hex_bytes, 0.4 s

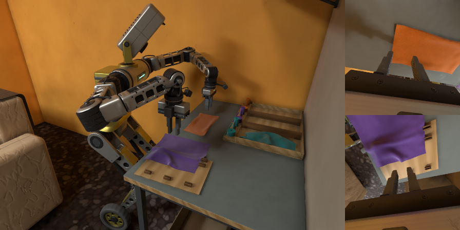R 1 413 710, 0 100 0, 88 0 -48, 22. L 212 508 1159, -1 100 0, -48 0 -88, 45. Base. Camera 1321, 0 44 90, 100 1 0

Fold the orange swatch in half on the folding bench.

800800800800800800CC47CF7EF9B180080080097F800800800
